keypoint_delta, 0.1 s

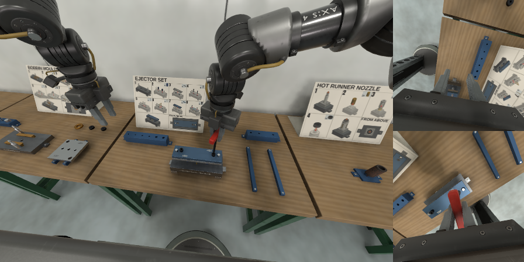R 70 347 310, 0 100 0, 85 0 -52, 18. L -308 293 350, 0 100 0, 14 0 99, 40. Base. Camera 577, 0 72 70, 100 0 0

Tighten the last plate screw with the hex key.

R499491500513500489486500512 L500500500500500500500500500
